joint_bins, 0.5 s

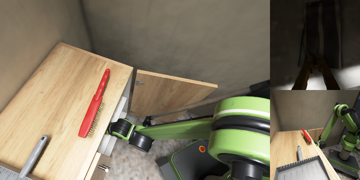R joints -41 58 161 4 59 0, 634 537 474, 33 38 -86, 64 -76 -9, 2. Torso joints 43. Camera 428 497 1384, 36 -26 -90, -43 -90 9

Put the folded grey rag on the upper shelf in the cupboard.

123 129 128 110 128 136 7 128
